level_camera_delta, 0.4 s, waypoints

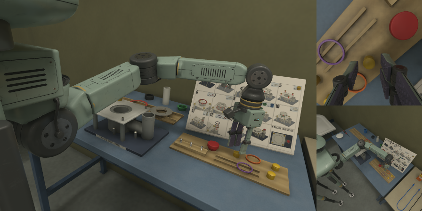R 305 349 546, 0 100 0, -24 0 97, 36. Base. Camera 1252, 3 37 93, 100 -7 0

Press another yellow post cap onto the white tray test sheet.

R502508500500500500500 B500499500
